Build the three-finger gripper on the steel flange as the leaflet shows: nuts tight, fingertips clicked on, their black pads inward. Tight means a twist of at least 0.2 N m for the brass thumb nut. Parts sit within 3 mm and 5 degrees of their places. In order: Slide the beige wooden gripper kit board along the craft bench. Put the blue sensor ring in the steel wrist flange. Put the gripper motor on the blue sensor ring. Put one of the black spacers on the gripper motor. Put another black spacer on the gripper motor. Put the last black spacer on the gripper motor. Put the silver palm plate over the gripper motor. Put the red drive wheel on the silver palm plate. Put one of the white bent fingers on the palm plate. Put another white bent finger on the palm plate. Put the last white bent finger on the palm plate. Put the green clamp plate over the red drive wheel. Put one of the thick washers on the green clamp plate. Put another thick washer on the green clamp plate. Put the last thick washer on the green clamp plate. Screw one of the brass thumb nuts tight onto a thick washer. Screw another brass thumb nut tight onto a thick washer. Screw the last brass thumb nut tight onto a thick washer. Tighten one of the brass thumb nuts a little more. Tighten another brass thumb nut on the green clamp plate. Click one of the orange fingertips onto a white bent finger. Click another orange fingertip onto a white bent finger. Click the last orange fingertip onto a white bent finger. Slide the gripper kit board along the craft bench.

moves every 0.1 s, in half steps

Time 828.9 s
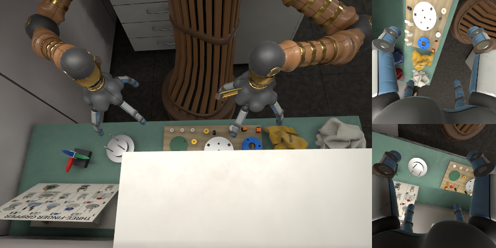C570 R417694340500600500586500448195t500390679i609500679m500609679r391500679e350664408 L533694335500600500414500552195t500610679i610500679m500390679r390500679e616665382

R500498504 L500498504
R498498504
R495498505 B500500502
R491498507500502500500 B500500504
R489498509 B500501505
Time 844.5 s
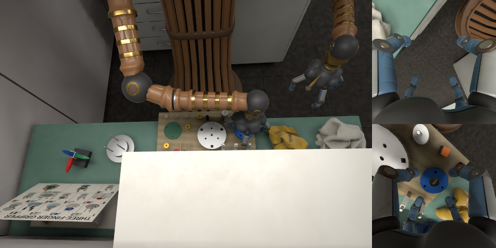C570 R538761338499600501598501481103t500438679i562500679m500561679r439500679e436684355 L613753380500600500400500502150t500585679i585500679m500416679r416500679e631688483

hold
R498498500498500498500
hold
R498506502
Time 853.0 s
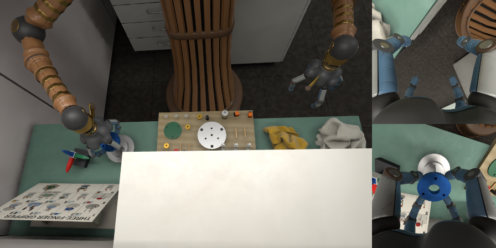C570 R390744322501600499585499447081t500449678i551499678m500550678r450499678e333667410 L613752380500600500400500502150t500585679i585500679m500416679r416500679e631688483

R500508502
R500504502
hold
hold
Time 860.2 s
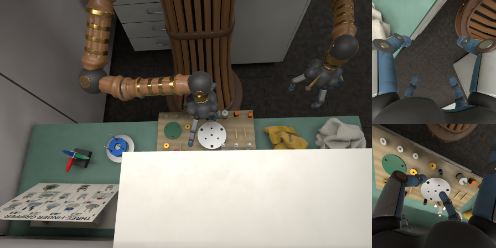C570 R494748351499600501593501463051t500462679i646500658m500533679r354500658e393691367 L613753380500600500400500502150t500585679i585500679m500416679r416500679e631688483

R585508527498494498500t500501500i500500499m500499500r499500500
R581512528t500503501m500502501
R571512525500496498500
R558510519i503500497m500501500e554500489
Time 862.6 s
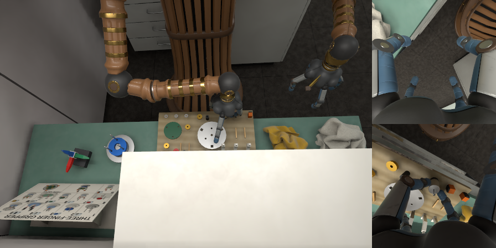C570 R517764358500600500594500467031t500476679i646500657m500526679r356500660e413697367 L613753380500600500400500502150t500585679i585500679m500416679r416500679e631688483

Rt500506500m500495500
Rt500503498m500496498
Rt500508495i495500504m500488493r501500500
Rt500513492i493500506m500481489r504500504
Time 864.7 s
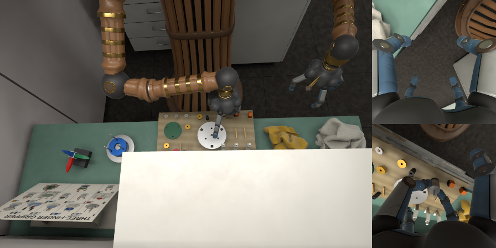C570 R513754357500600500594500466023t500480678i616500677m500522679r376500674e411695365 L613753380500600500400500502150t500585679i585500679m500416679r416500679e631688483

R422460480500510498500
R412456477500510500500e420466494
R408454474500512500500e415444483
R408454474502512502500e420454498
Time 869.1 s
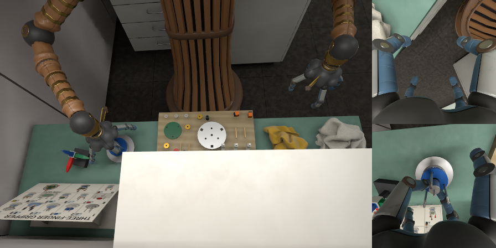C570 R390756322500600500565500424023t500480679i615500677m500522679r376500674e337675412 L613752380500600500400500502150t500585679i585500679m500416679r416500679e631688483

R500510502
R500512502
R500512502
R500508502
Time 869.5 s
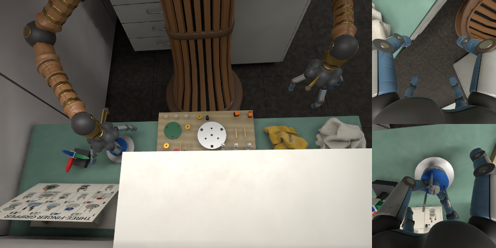C570 R390759322500600500565500424023t500480679i615500677m500522678r376500674e338676412 L613753380500600500400500502150t500585679i585500679m500416679r416500679e631688483

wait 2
Rt500507497m500489495r497500498
Rt500499500m500499500r499500500
Rm500501500
Rt500499500m500501500
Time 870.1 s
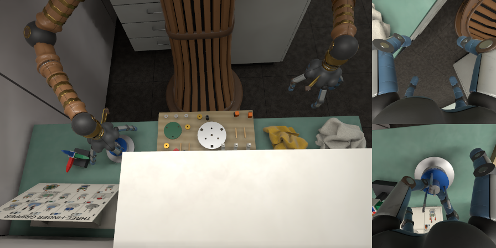C570 R390759322500600500565500424026t500478679i615500677m500524679r376500674e338676412 L613753380500600500400500502150t500585679i585500679m500416679r416500679e631688483

Rt500498499m500502499r500500501
Rt500497499i502500499m500502499r500500501
Rt500492500i515500492m500508500r490500493
Ri519500489m500506500r482500488
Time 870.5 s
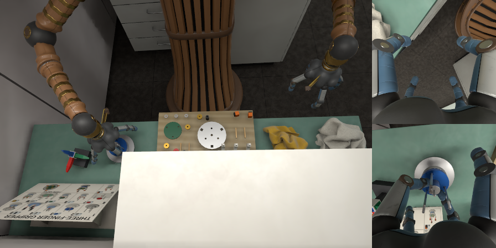C570 R390759322500600500565500424034t500474678i620500675m500527678r379500676e338677412 L613753380500600500400500502150t500585679i585500679m500416679r416500679e631688483

Ri519500488r483500489
Ri516500489m500501500r484500488
R500482502i511500491
R500454502i507500494r493500494
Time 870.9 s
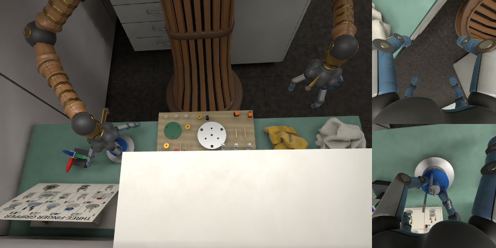C570 R390758322500600500565500424042t500469679i642500661m500531678r358500661e338676412 L613753380500600500400500502150t500585679i585500679m500416679r416500679e631688483

R500428502r496500496e485466488
R500414502e482458486
R520420501502496500500t500505500i501500499m500496500
R551438496502492500500
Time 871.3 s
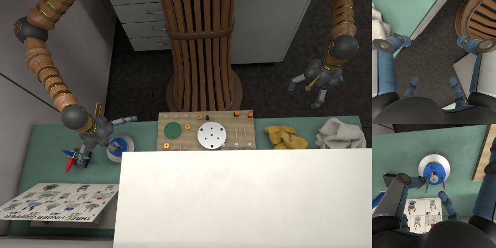C570 R391741322500600500565500424040t500470679i645500658m500530678r354500658e334669410 L613752380500600500400500502150t500585679i585500679m500416679r416500679e631688483

R581458494500488500500t500505500m500496500
R600474492500486500500t500501500m500499500
R606488493500486500500t500504498i498500502m500494498r502500502e539500428
R606498493500486498500t500501500i501500500m500499500r499500500e543502429
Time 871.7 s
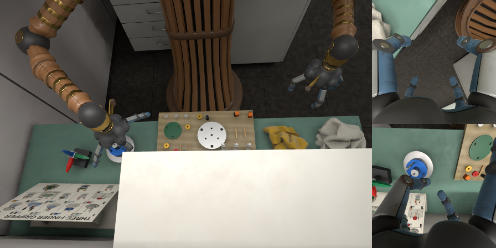C570 R412735320500600500572500431031t500475678i645500658m500526678r354500658e340668396 L613753380500600500400500502150t500585679i585500679m500416679r416500679e631688483

R604508493500486498500t500503499i500500501m500497499r501500501
R602520493500484500500t500507497i495500504m500490496r505500504
R599532494500484500500t500499501i500500499m500500501r500500499
R596542494500486498500t500496502i502500498r495500496e561522447
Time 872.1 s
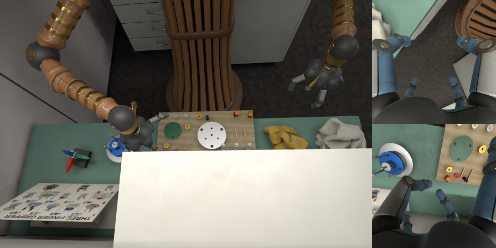C570 R434739318499600501580501440020t500480677i642500660m500520676r361500664e353671382 L613753380500600500400500502150t500585679i585500679m500416679r416500679e631688483

R592548493498488498500r495500496e562522453
R589552495498488498500r495500496e564524458
R587554497498486500500r496500496
R585554495498486500500r497500497
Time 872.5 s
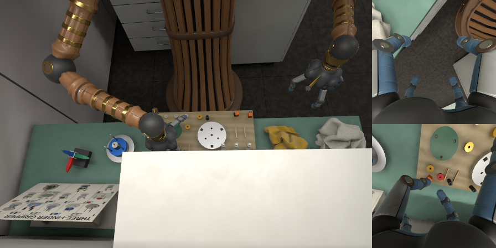C570 R452750317500600501585501447029t500475679i646500657m500524679r356500660e367676372 L613753380500600500400500502150t500585679i585500679m500416679r416500679e631688483

R575546495498488498500r497500497
R557536497498490498500r496500496
R534522498
hold
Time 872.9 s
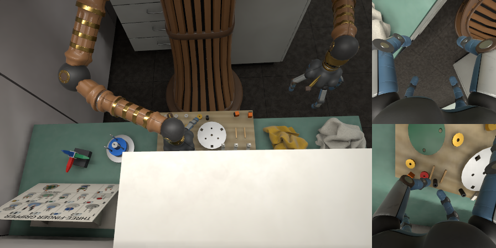C570 R468760315499600501589501454029t500475679i646500657m500524679r357500660e378680367 L613753380500600500400500502150t500585679i585500679m500416679r416500679e631688483

R500498502
hold
hold
hold
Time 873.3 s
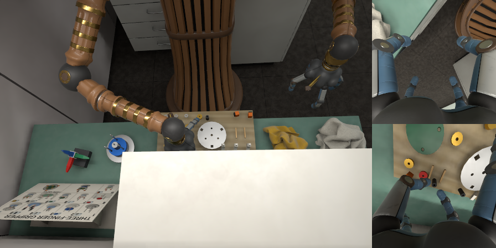C570 R468760315500600500589500454029t500475679i646500657m500524679r357500660e378680367 L613753380500600500400500502150t500585679i585500679m500416679r416500679e631688483

R500512496498498500500
R503526492e508502497
R500528496
R498524500
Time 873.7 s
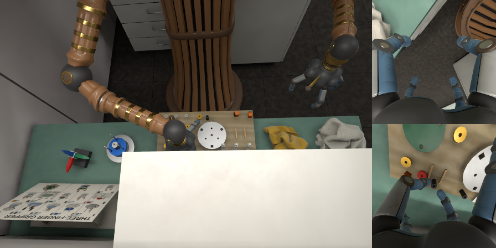C570 R469764314500600500589500455029t500475679i646500657m500524679r357500660e380681366 L613753380500600500400500502150t500585679i585500679m500416679r416500679e631688483

R498522502
R498518502
R500510502
hold
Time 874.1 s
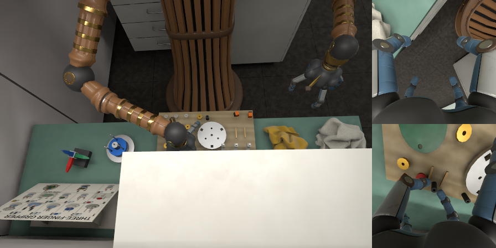C570 R469768314500600500589500455029t500475679i646500657m500524679r357500660e381683367 L613753380500600500400500502150t500585679i585500679m500416679r416500679e631688483

hold
Rt500503500m500498500r497500497
Rt500505500m500496500
Rt500505500m500495500r497500497
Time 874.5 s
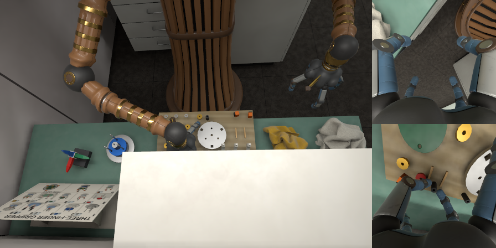C570 R469768314500600500589500455025t500478679i646500657m500523679r357500661e381683367 L613753380500600500400500502150t500585679i585500679m500416679r416500679e631688483

Rt500505500m500495500
Rt500505500m500495500
Rt500505500m500495500
Rt500506500m500495500
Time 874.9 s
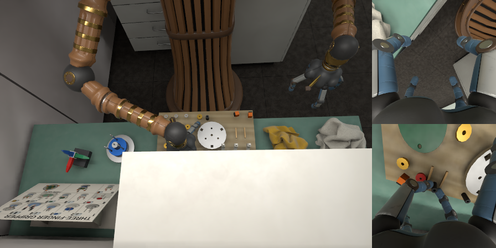C570 R469768314500600500589500455012t500485680i646500657m500517679r358500661e381683367 L613753380500600500400500502150t500585679i585500679m500416679r416500679e631688483

Rt500502499m500499499
Rt500504497i498500502m500494496r497500497
Rt500507495i494500505m500489493r501500500
R498496502t500509495i492500506m500486492r505500504
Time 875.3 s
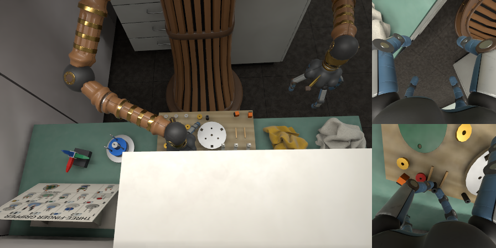C570 R469768314500600500589500455010t500486679i642500661m500516678r362500664e381683367 L613753380500600500400500502150t500585679i585500679m500416679r416500679e631688483

R498486502i492500506r506500505
R498474502i492500506r505500504
R498464504i492500505r504500503
R498462504i492500505
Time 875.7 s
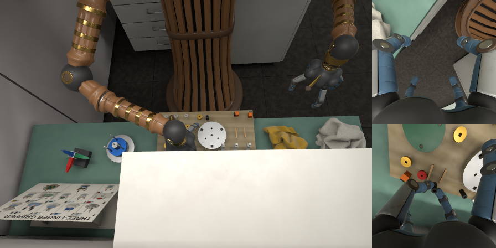C570 R469762314500600500589500455010t500486679i632500668m500516678r368500669e379681367 L613753380500600500400500502150t500585679i585500679m500416679r416500679e631688483

R498474502i492500505r503500502
Ri492500505
Ri492500504
Ri492500504
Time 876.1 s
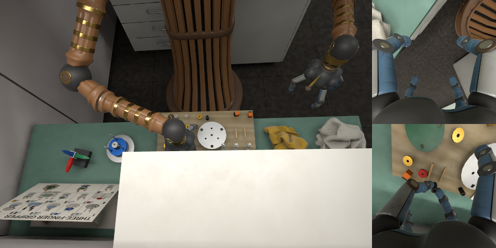C570 R469760314500600500589500455010t500486679i622500674m500516678r371500671e379680366 L613753380500600500400500502150t500585679i585500679m500416679r416500679e631688483

Ri493500504r501500500
hold
Ri497500502r503500501
R496500501r506500503
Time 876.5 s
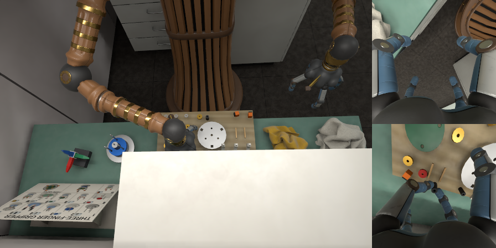C570 R469760314500600500589500455010t500486679i616500677m500516678r374500672e379680366 L613753380500600500400500502150t500585679i585500679m500416679r416500679e631688483

Rr507500504
R498498502r507500504
hold
hold
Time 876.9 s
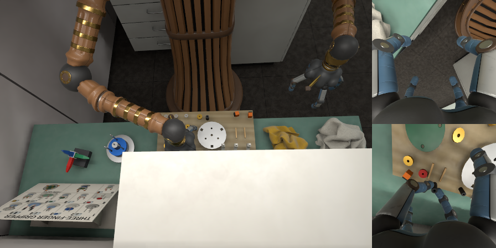C570 R469760314500600500589500455010t500486679i616500677m500516678r381500676e379680366 L613753380500600500400500502150t500585679i585500679m500416679r416500679e631688483

R471482502e477488505
R443464505e452478514
R425450505e438474525
R415446505e436470528
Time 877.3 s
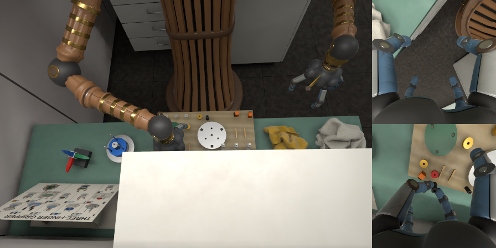C570 R456752314500600499589499455010t500486678i616500677m500516678r381500676e370677370 L613753380500600500400500502150t500585679i585500679m500416679r416500679e631688483

R409442505e433466532
R409442505e437468534
R411444503e439466535
R409448505e441466537
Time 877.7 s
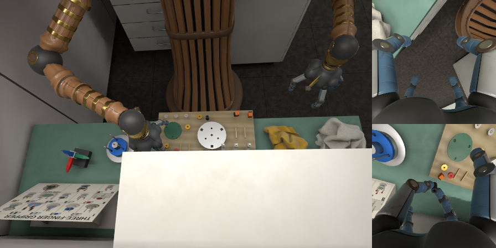C570 R437740315500600499589499455010t500486678i616500677m500516678r381500676e355669378 L613753380500600500400500502150t500585679i585500679m500416679r416500679e631688483

R403456506502502500500e442468543
R399464503e446470548
R399474505e451476550
R397484505e455480553
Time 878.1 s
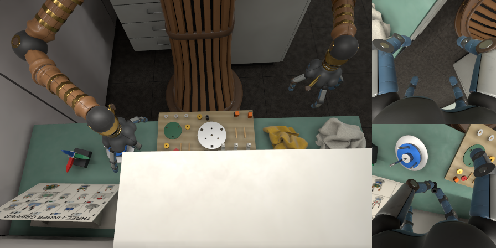C570 R417733316501600499589499455010t500486679i616500677m500516678r381500676e342663389 L613753380500600500400500502150t500585679i585500679m500416679r416500679e631688483

R395496505e459484553
R395502505e463486554
R399510505e469490551
R405518504e476494545
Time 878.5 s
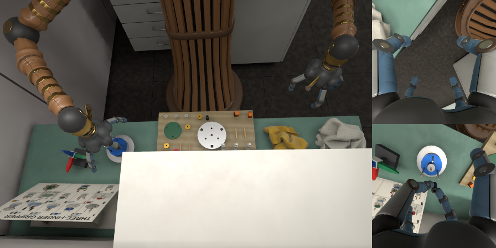C570 R392734317501600500589499455010t500486679i616500677m500516678r381500676e334660402 L613752380500600500400500502150t500585679i585500679m500416679r416500679e631688483

R427524505
R451522504
R477514503
hold
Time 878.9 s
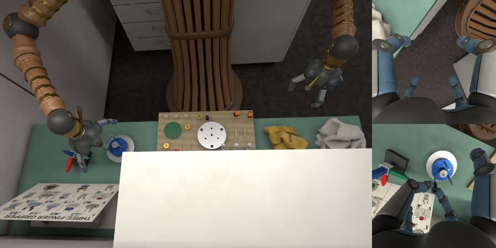C570 R382738317501600500589499454010t500486679i616500677m500515678r382500676e331661408 L613752380500600500400500502150t500585679i585500679m500416679r416500679e631688483

hold
hold
hold
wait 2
R502498500
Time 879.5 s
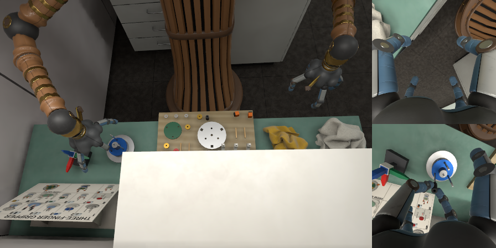C570 R383738317500600500589500454010t500486679i616500677m500515678r382500676e331661408 L613752380500600500400500502150t500585679i585500679m500416679r416500679e631688483

hold
R502498502
hold
hold
R500502502
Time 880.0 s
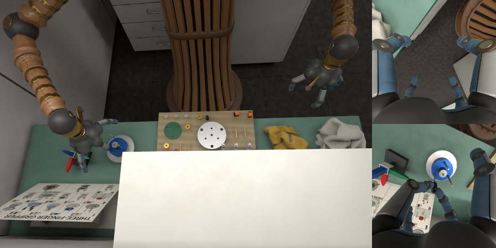C570 R383738317500600500589500454010t500486679i616500677m500515678r381500676e332661408 L613752380500600500400500502150t500585679i585500679m500416679r416500679e631688483

R502506502
R502508502
R500506502
R500504502
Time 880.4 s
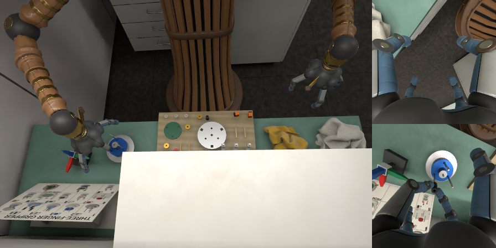C570 R383740317500600500589500454010t500486679i616500677m500515678r381500676e332662408 L613752380500600500400500502150t500585679i585500679m500416679r416500679e631688483

R500506502
R500508502
R500508502
R500506502
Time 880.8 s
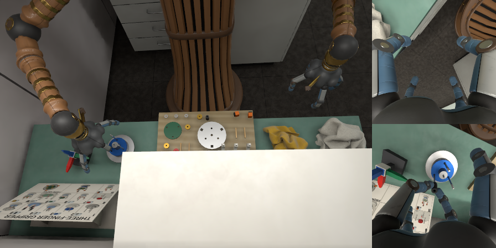C570 R383742317500600500589500454010t500486679i616500677m500515678r382500676e332663408 L613752380500600500400500502150t500585679i585500679m500416679r416500679e631688483

hold
hold
hold
R500516502
R500536502
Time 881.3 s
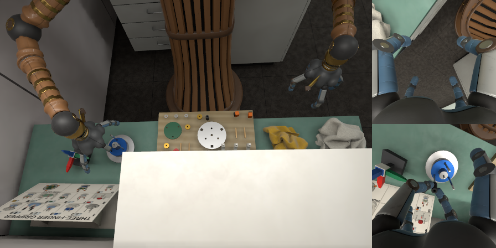C570 R383744317500600500589500454010t500486679i616500677m500515678r381500676e333664408 L613752380500600500400500502150t500585679i585500679m500416679r416500679e631688483

R502548502
R500550502t500509495m500488494e510520497
R500548504e508516497
R502544502
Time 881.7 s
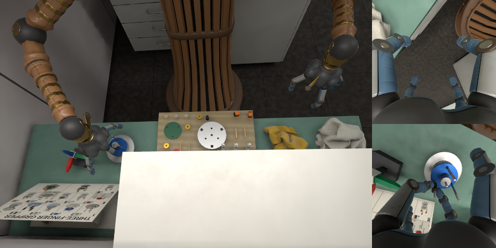C570 R383755317500600500589500454010t500486678i616500677m500516678r382500676e335668408 L613753380500600500400500502150t500585679i585500679m500416679r416500679e631688483

R500532502
R500518502
R500506502
hold
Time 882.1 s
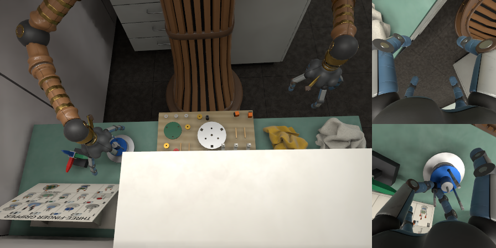C570 R383760317500600500589500454009t500486678i616500677m500516678r382500676e336670408 L613752380500600500400500502150t500585679i585500679m500416679r416500679e631688483

hold
R500502502t500504498m500494497
Rt500499500m500499500
Rm500501500
Rt500499500m500502500
Rt500498500m500502500
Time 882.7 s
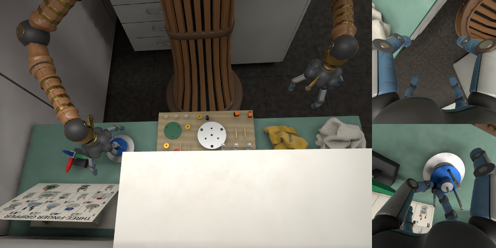C570 R383760317500600500589500454013t500485679i616500677m500517679r382500676e336671408 L613753380500600500400500502150t500585679i585500679m500416679r416500679e631688483

Rt500497500m500503500
Rt500493500i512500493m500505500r489500494
Ri519500489r484500490
Ri520500488r484500490
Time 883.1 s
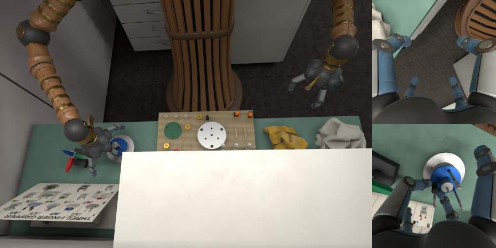C570 R383760317500600500589500454024t500478679i626500672m500522679r372500671e336671408 L613752380500600500400500502150t500585679i585500679m500416679r416500679e631688483

Ri517500488r486500490
R500482502i512500491r488500491
R500454502r491500493
R500430502i504500497
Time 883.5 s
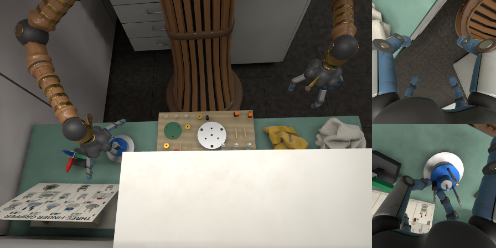C570 R383755317500600500589500454026t500477679i644500659m500523679r356500660e335669409 L613752380500600500400500502150t500585679i585500679m500416679r416500679e631688483

R502418502r498500498
R518422502502504500500t500498500m500502500r498500498e490464485
R548438500502508500500e504478468
R577458498500510500500r497500497e518494456
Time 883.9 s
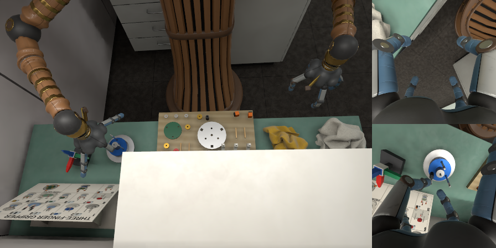C570 R388739317500600500588500452029t500476679i646500658m500524679r356500660e333662406 L613752381500600500400500502150t500585679i585500679m500416679r416500679e631688483

R595480496500510500500e529508447
R603492497502508500500e538516440
R607498497502508498500e544520439
R605498497500510498500e548520441
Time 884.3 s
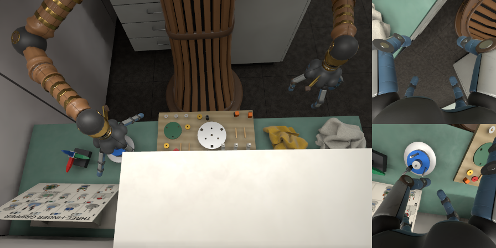C570 R410737316500600500584500445030t500475679i646500658m500525679r357500660e341665393 L613753380500600500400500502150t500585679i585500679m500416679r416500679e631688483

R603498497498510500500e550518442
R603500499498508500500e554518440
R603502499500510498500e560518441
R603504497500510498500
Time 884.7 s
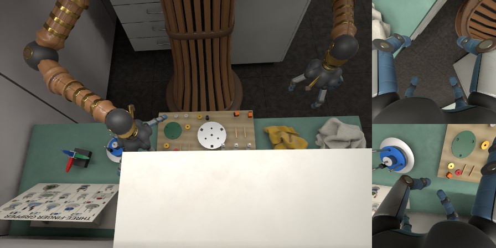C570 R433737315500600500579500439030t500475679i646500658m500525679r357500660e352669380 L613753380500600500400500502150t500585679i585500679m500416679r416500679e631688483

R603510497500510500500
R601516499500510500500
R599522498498510498500e570520454
R597530498498510498500
